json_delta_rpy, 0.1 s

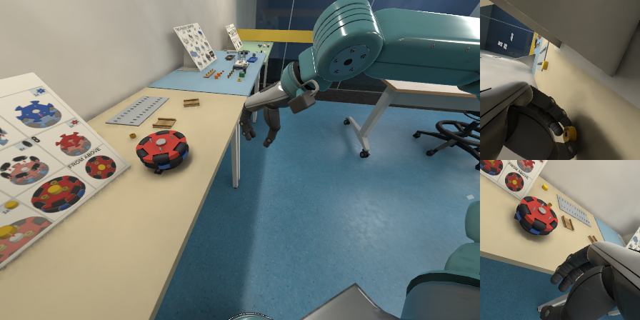R 472 -192 153, 0 0 -100, 91 42 0, 31, tips 15 24 124, 24 70 125, 6 70 125. L 651 578 17, 48 21 -85, -62 77 -16, 18, tips 14 -29 124, 24 -62 125, 6 -62 125. Base. Head -23 44. Camera 203 -32 382, 66 -27 -70, -38 -92 0

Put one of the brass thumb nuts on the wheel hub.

{"left": {"position": {"x": -0.3, "y": 0.2, "z": 1.7}, "grip": 0.00, "thumb": {"thumb_x": 0.0, "thumb_y": -2.0, "thumb_z": -0.2}, "index": {"index_x": 0.0, "index_y": 1.4, "index_z": -0.1}}}
